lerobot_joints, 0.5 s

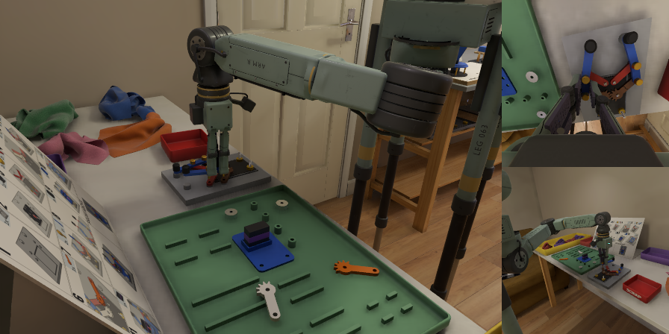R joints -21 100 81 110 77 94 119, 599 -266 67, 0 0 -100, -49 -87 0, 14. Torso joints 590. Camera 1118 265 436, -68 -57 -45, -64 76 1
{"j1.pos": -20.8, "j2.pos": 100.1, "j3.pos": 81.2, "j4.pos": 110.2, "j5.pos": 77.5, "j6.pos": 94.5, "j7.pos": 119.0, "grip.pos": 11, "t1.pos": 589.6}

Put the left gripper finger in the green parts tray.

{"j1.pos": -30.0, "j2.pos": 102.3, "j3.pos": 79.8, "j4.pos": 116.7, "j5.pos": 74.6, "j6.pos": 93.4, "j7.pos": 95.9, "grip.pos": 10, "t1.pos": 589.6}
